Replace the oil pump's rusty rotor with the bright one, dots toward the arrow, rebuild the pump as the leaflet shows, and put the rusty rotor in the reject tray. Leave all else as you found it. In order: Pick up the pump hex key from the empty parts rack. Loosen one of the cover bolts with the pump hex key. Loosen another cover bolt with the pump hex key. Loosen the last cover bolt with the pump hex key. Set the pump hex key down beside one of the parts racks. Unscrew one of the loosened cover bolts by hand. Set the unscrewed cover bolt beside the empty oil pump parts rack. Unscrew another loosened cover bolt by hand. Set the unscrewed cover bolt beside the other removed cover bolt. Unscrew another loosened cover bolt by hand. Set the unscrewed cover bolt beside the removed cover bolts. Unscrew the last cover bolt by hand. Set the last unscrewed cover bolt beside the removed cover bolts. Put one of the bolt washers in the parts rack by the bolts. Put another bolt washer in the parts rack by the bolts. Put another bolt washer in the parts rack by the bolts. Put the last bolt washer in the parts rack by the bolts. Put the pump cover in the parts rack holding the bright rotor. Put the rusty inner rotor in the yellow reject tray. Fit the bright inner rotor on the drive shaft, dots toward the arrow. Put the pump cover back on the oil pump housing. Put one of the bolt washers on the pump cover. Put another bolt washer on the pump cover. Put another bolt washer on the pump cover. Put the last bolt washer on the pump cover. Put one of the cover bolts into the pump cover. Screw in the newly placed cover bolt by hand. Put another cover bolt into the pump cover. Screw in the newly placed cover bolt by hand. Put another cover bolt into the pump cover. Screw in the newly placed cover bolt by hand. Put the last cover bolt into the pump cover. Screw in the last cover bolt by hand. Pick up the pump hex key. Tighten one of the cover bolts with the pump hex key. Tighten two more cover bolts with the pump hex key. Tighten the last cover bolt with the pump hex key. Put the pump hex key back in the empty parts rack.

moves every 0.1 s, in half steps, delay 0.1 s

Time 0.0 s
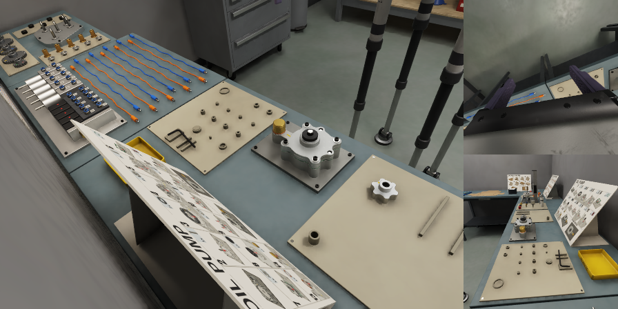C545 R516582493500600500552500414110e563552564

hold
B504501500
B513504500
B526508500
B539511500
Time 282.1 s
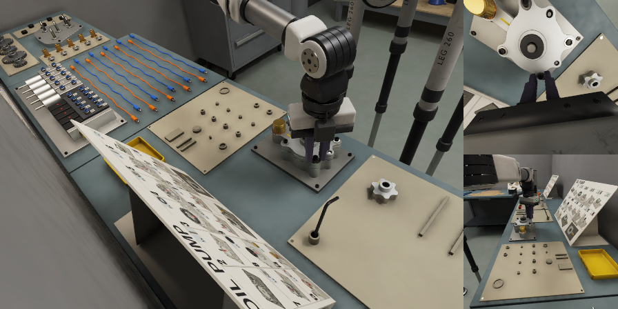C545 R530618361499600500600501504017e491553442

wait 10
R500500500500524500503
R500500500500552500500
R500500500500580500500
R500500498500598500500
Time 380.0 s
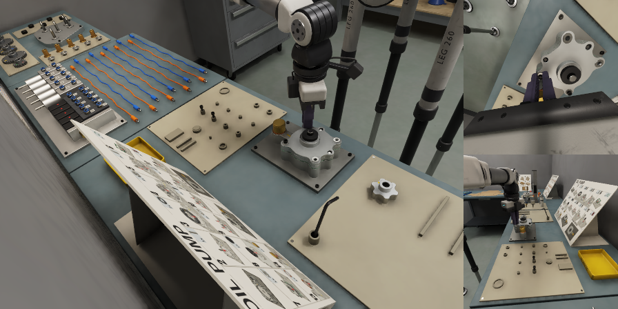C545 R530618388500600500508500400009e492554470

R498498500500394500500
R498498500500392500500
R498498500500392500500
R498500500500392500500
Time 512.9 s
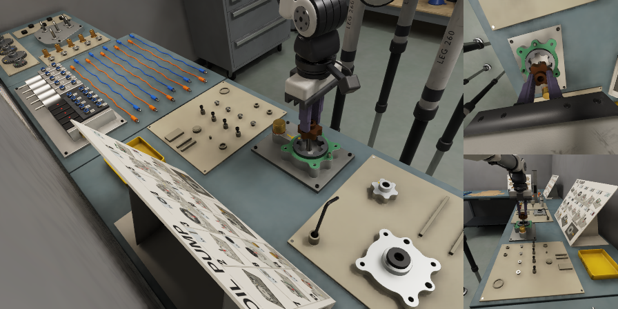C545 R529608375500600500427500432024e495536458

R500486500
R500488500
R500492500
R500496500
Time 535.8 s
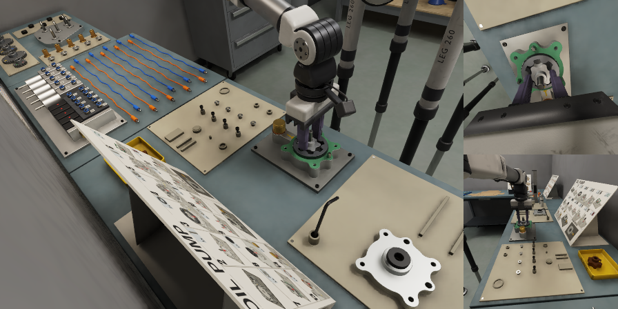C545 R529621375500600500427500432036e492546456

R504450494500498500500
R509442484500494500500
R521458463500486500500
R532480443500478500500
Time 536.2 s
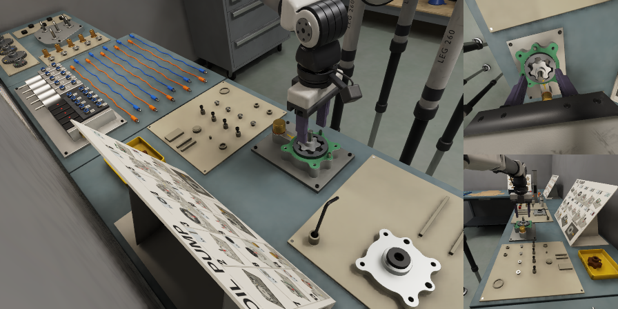C545 R530611373500600500428500430057e493541455

R543494430500472500500
R547498424500470500500
R547500422500470500500
R547502422500470500500
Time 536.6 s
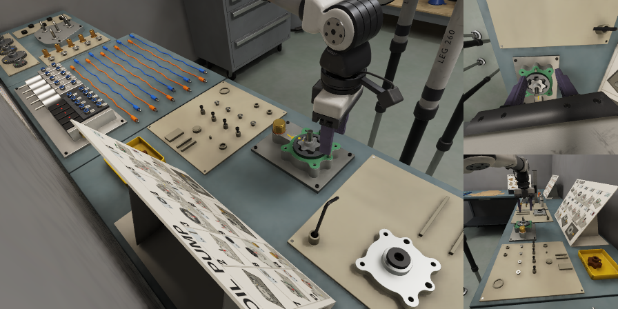C545 R539608359500600500443500418057e494541437

R547502422498468500500
R543502422498470500500
R533506421500470500500
R521512417500472500500
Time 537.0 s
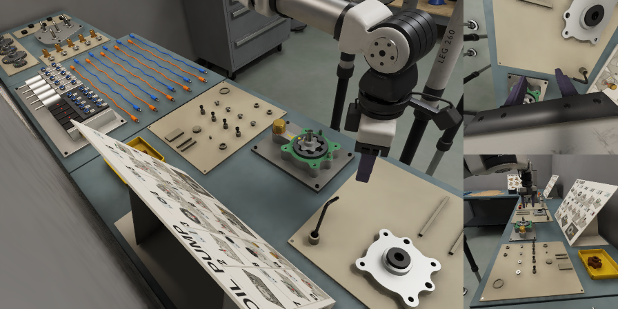C545 R549608342500600500463500407057e499543417

R513516413498472500500
R507518414498472500500
R505518414498472500500
R503520416498474500500
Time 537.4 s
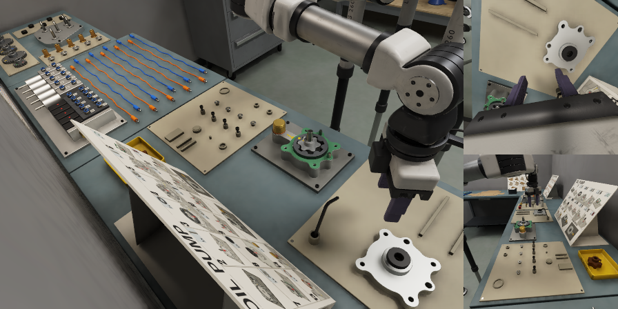C545 R552611323500600501484501401057e507548401

R501526430498478500500
R502534450498484500500
R501536472
R500532490
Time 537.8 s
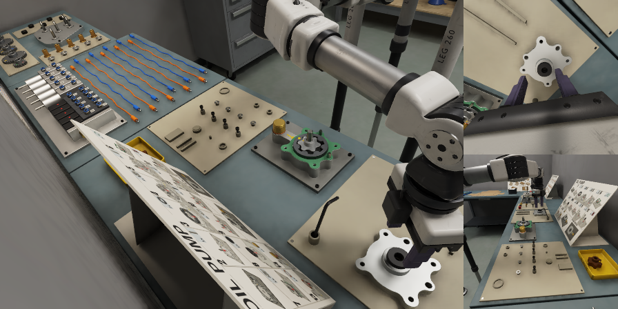C545 R553617308500600501501501400057e515553390

R500518498
R500506500
R500500500
hold
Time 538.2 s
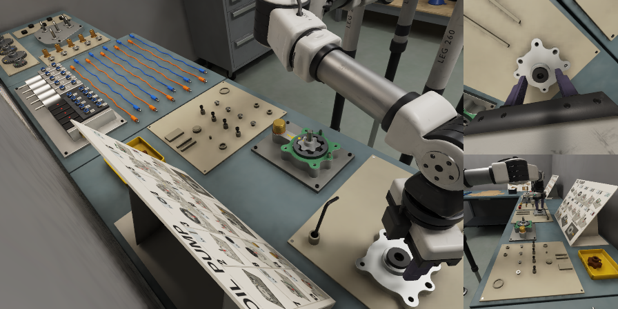C545 R553622307500600500502500400057e515555389

hold
R500502500
R500508500500498500500
R500514502
R500516502
R498516502
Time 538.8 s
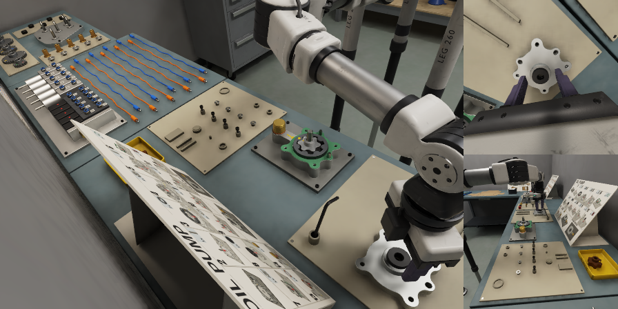C545 R553623307500600500503500400057e515556389

R498514500
R500512500
R500508500
R500504500
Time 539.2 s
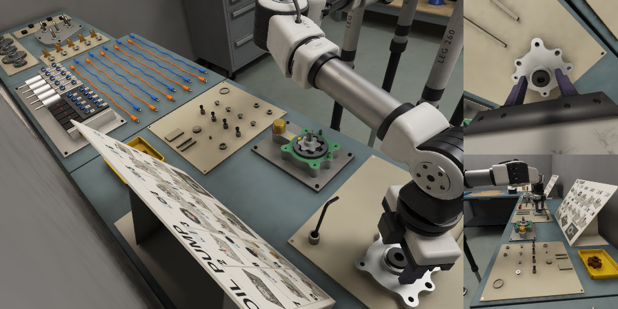C545 R553626307500600500502500400057e515558389

hold
hold
R500502500500500500460
R500502500500500500460
R500502500500500500460
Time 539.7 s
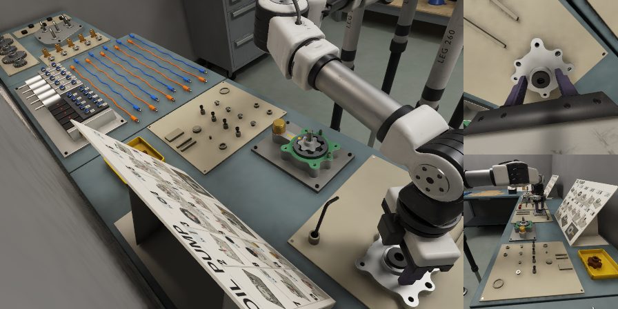C545 R553627307500600500502500400057e515558389

hold
R500500502500500500460
R500500502500500500490
R500500500500500500490
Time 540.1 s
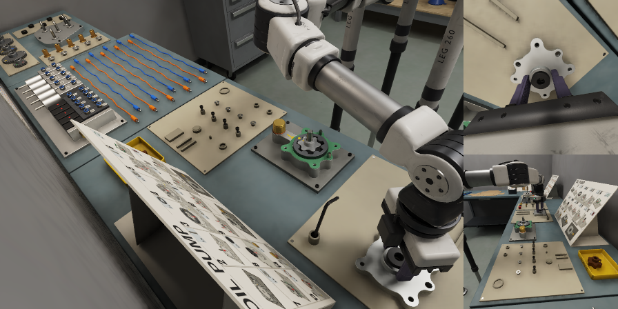C545 R553627307500600500502500400043e515558389

R500500500500500500490
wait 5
R500484500
R500464500
R498442506
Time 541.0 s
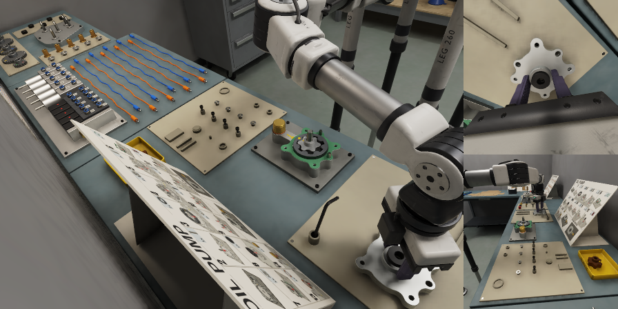C545 R553625307500600500502500400043e515557389

R499430516
R501424528
R501426536
R498434544
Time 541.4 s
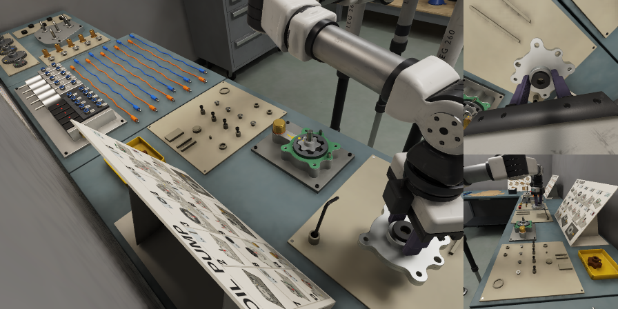C545 R553610312500600499503499400043e513550392

R492444550
R482466561502502500500
R474484569
R471494575
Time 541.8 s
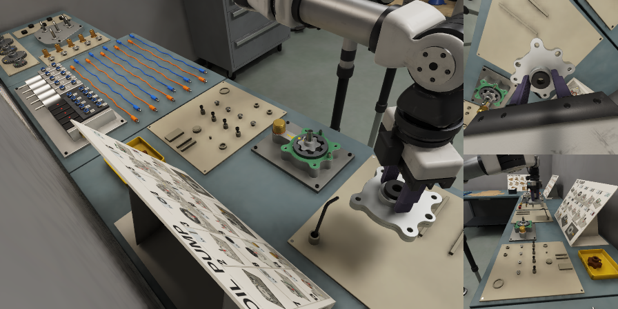C545 R550601324500600500502500400043e508543402

R471496579
R471498581
R471498579
R469500579
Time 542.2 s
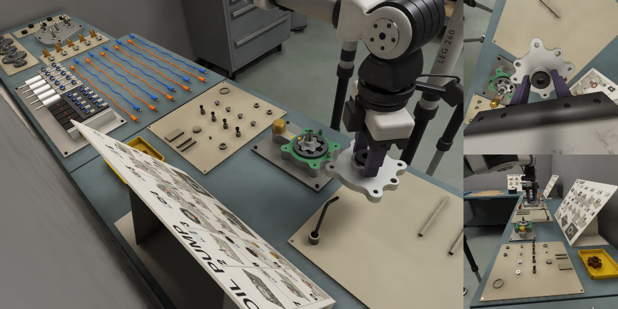C545 R544600341500600500502500400043e499542417

R469500579
R469498579
R469498579
R467502577
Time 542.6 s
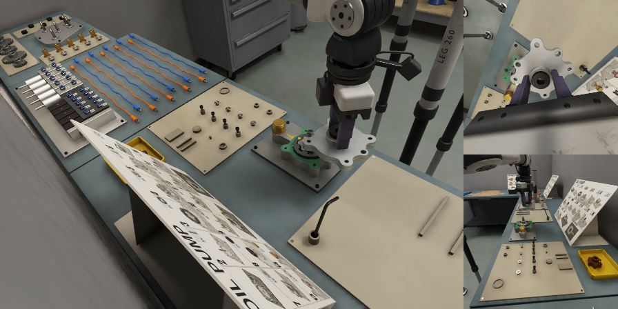C545 R537601358500600500502500400043e494541435

R467508571
R470516559
R476522545
R485528527
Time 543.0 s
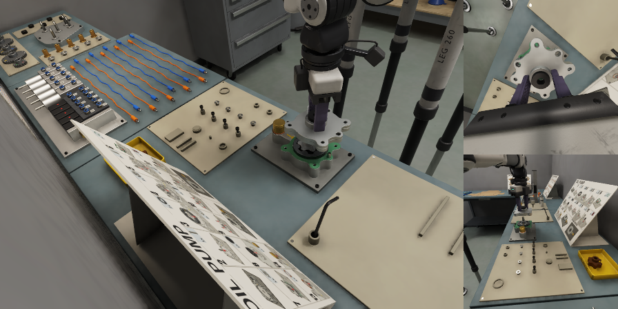C545 R531603373500600500502500400043e492543453

R494528510
R500516502
hold
R500498500
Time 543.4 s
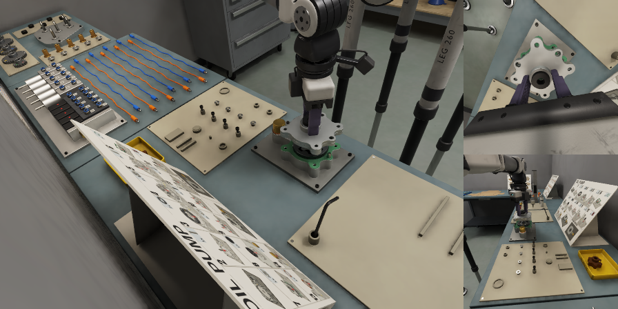C545 R529608375500600500502500400043e492546457

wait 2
R500500498
R502502498
R502504498
R500504500
R500504500
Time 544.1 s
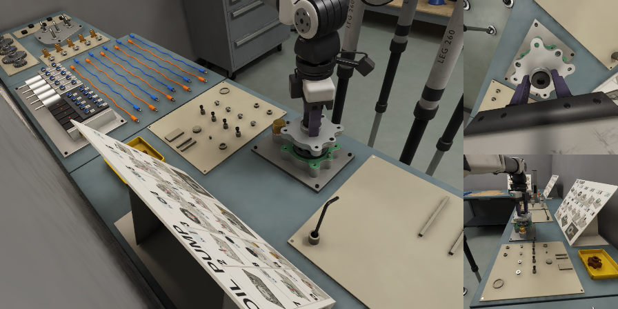C545 R529609375500600500502500400043e492546457

R500504500
R500504500
R500504500
R500504500
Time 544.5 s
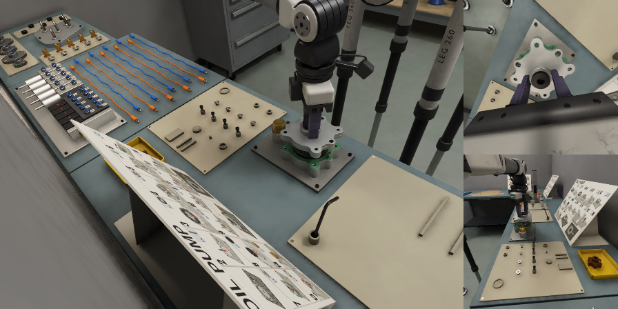C545 R529610375500600500502500400043e491547457

R500504500
R500506500
R500506500
R500504500
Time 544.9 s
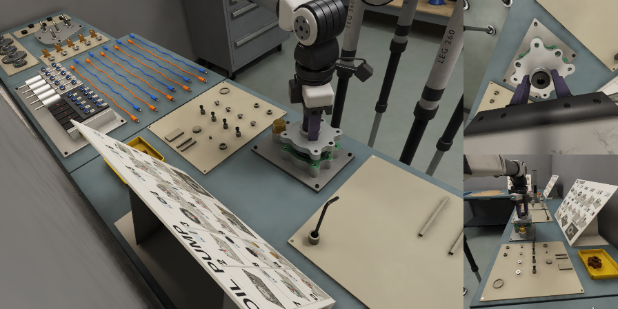C545 R529612375500600500502500400043e491548457

R500504500
R502504502
R502504502
R500504500
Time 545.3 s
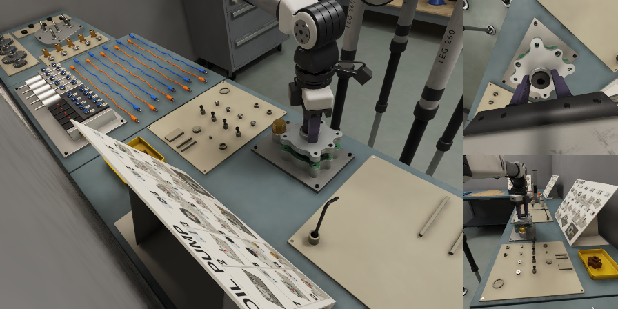C545 R529613375500600500502500400043e491548457

R500504498
hold
R500500500
hold
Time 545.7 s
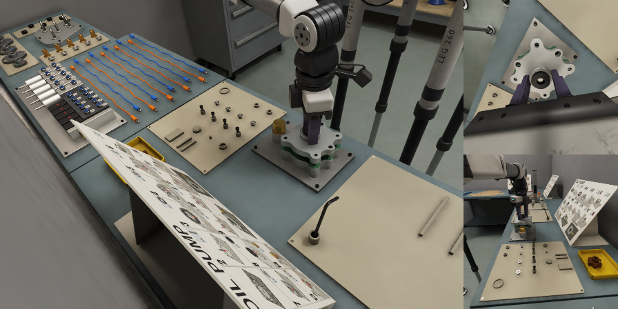C545 R529615375500600500502500400043e491549456

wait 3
R500500500
R502502500
R502502500
R500502500
R500502500
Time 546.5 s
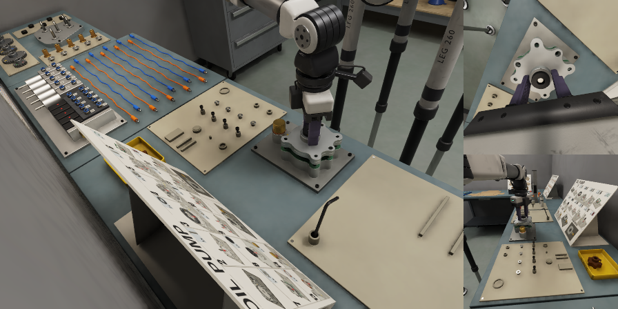C545 R530615375500600500502500400043e491549456

R500502500
R500502500
hold
R500500500
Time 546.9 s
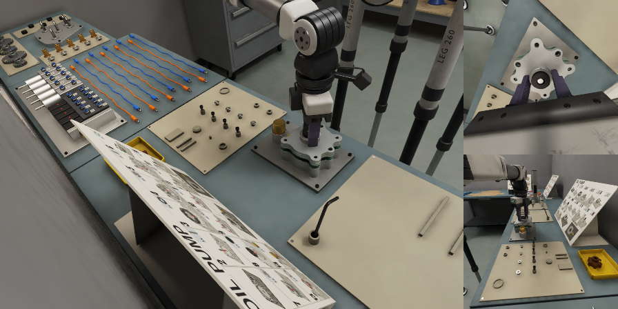C545 R529616375500600500502500400043e491550456

R500502502
hold
R500502500
R500502500
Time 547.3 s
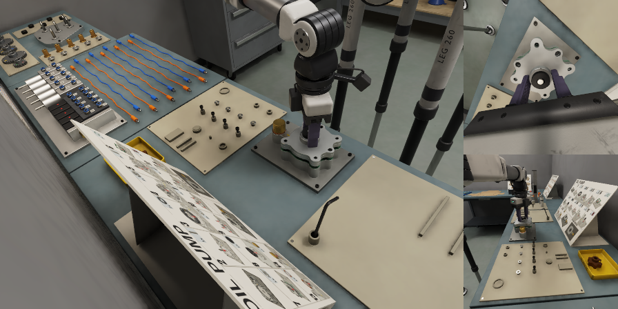C545 R529617375500600500502500400043e491550456

R500504500
hold
R500502500
R500502500e498510502
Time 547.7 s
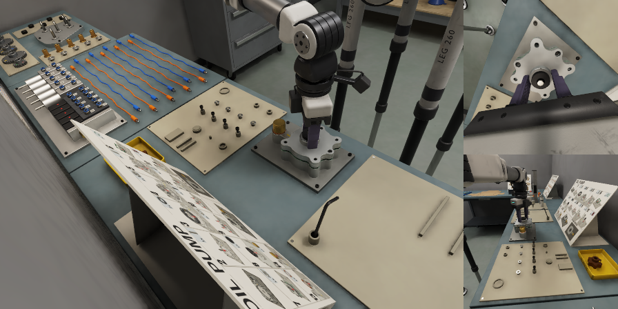C545 R529618375500600500502500400043e491551456

R500502500
hold
R500502500
hold
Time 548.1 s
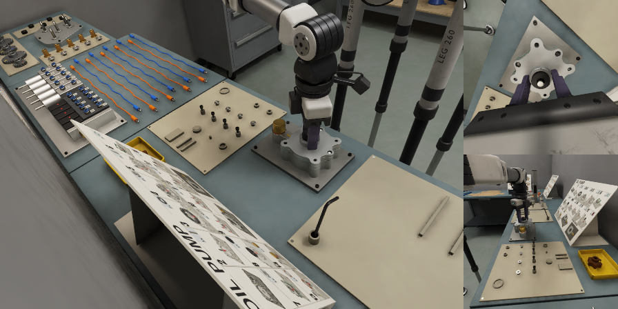C545 R529618375500600500502500400043e491552456

R502504500
R502506500
R502508500
R500498500
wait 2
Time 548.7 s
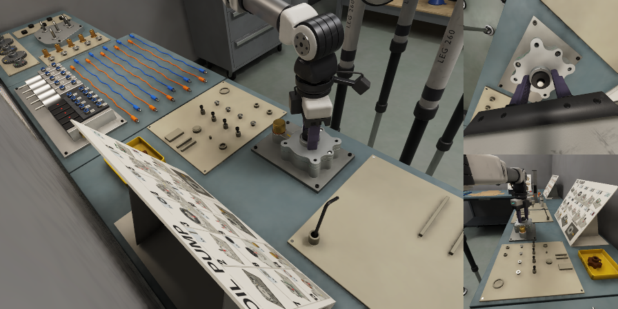C545 R529618375500600500501500400043e491552456

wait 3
R502500500500500500514
R502500500500498500511
hold
hold
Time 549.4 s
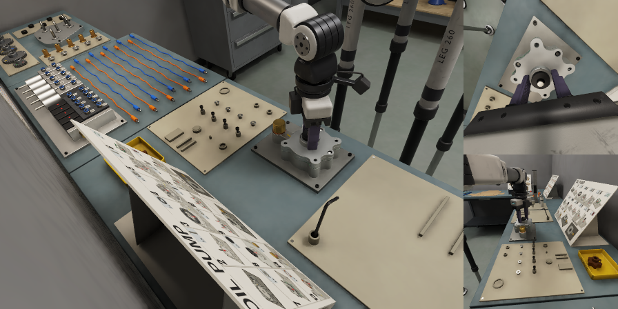C545 R529618375500600500502500400043e491552456

R502500500500500500500
hold
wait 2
R498484500
R494466502
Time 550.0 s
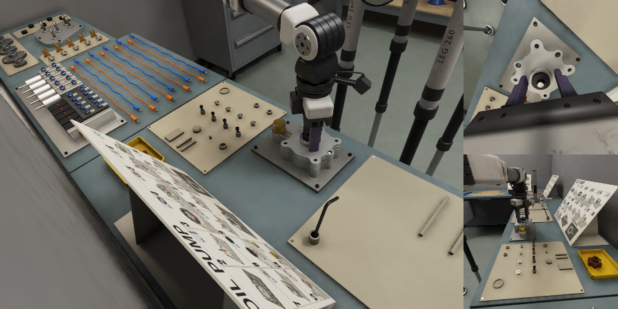C545 R530618375500600500502500400054e491552456

R483462517
R469468531
R454480548
R442494560
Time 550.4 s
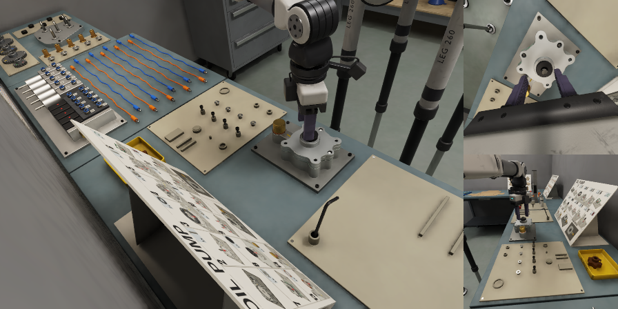C545 R526611378500600500502500400054e492549462

R436502564
R436508566
R440518566
R444528566
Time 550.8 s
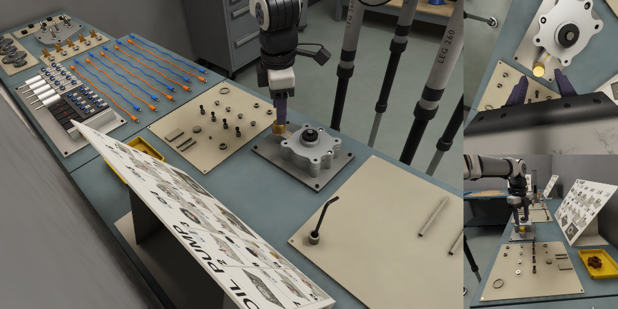C545 R513611392500600500502500400054e496550481

R444534564
R448536558
R463544541
R481552521
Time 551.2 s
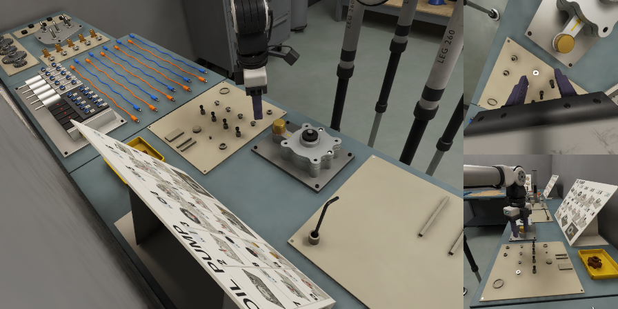C545 R501618405500600500502500400054e502555496

R492548508
R498536502
R500520500
hold
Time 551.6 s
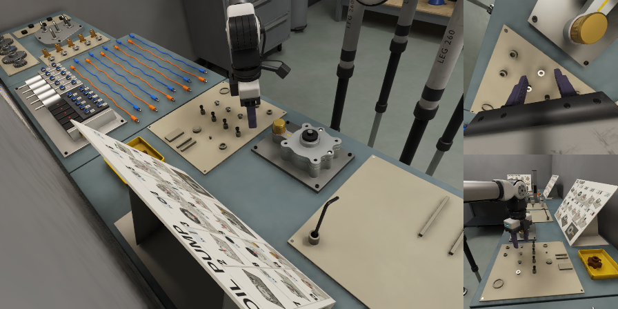C545 R498628408500600500502500400054e503559498

hold
hold
R500502500500500500465
R502506500
R502506500
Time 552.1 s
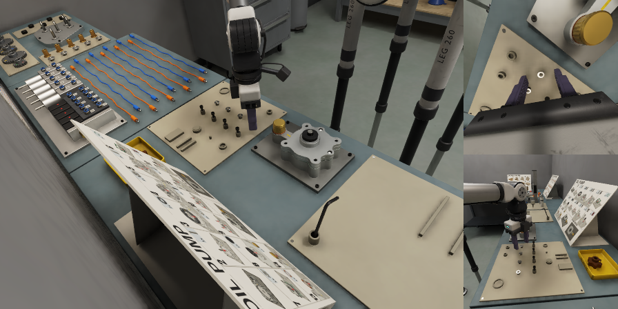C545 R498629408500600500502500400054e503560498

R502504498
hold
R502502500
R500502500
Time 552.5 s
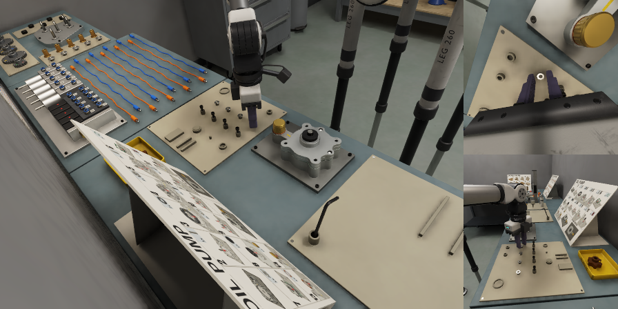C545 R499630408500600500502500400019e503560498

hold
hold
hold
R500500500500500500497
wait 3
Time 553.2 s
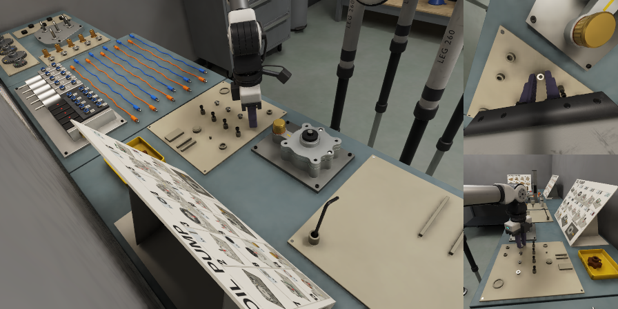C545 R499630408500600500502500400016e503561498

R500500500500500500497
hold
R500500500500500500497
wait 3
R502482502
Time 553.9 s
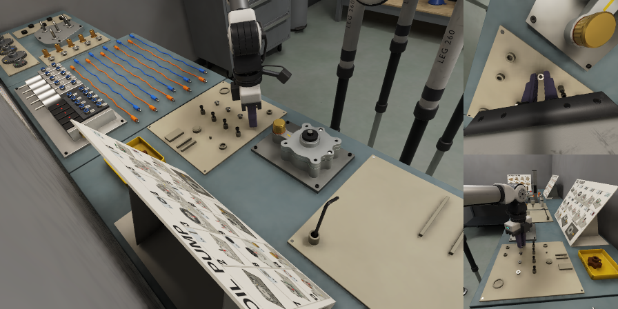C545 R499630408500600500502500400014e503561498

R504464500
R508450490e496480490
R511444474
R520448455
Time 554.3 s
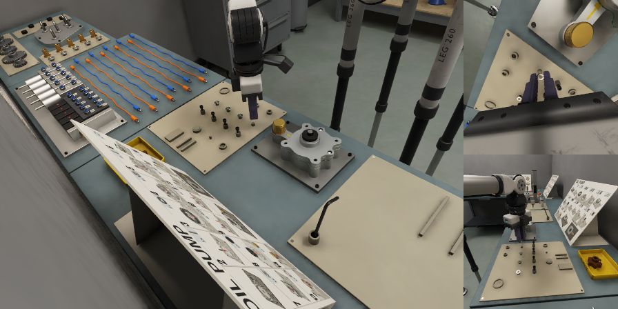C545 R500622407500600500502500400014e503557498

R530456441
R535470429
R537482425
R541494420
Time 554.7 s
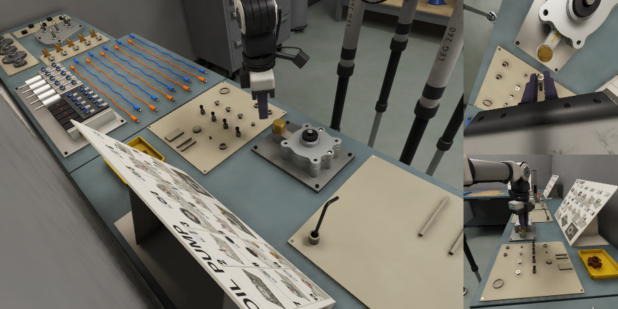C545 R506613393500600500502500400014e497552485

R543502420500500502500
R538508431
R530514447
R515522471
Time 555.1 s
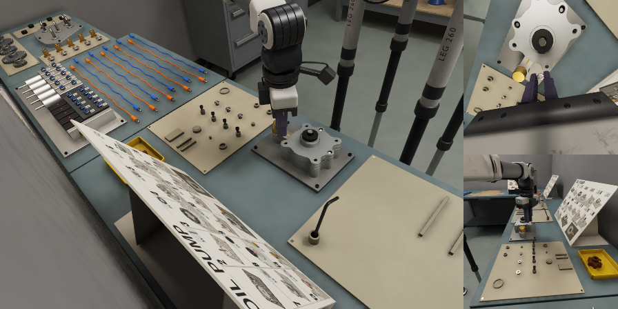C545 R515614377499600501502501400014e492551466

R504526490
R500518498
R500506500
hold
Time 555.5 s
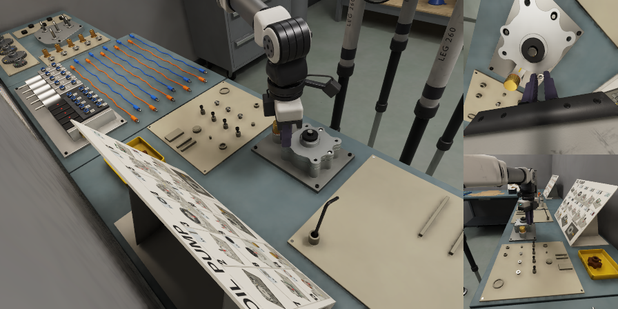C545 R516618375499600500502500400014e491553461

hold
R500502502
R500504504
R502504502
R502504502
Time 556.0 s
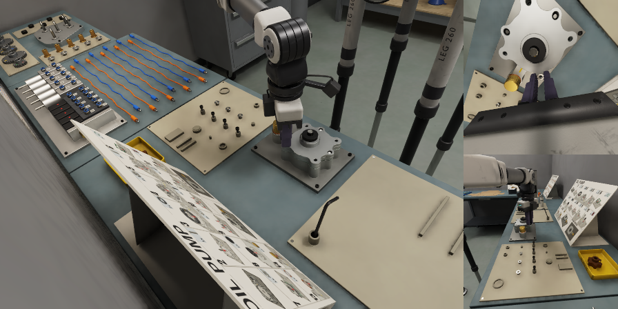C545 R516619375499600500502500400014e491553462

hold
R500502500
hold
hold
hold
R500500498
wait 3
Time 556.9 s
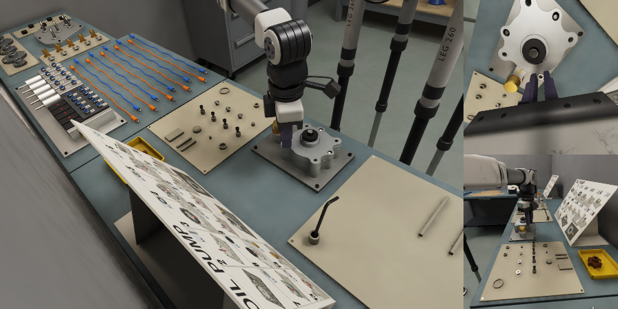C545 R516619375499600500502500400014e491554461

R500500500500500500508
hold
hold
hold
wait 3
